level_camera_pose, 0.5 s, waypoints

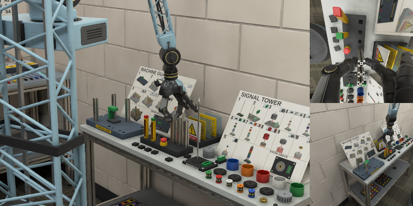R 83 657 2078, 7 100 5, 76 -8 65, 13, tips 0 -20 175, 30 116 164, 0 17 177, -30 116 164. Camera 802, 0 28 96, 100 0 0
R521664770507600505576492565013t500500500i500500500m500500500r500500500

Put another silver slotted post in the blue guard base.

R520651770507600505576491565000t500519492i500493505m500472487r500493505
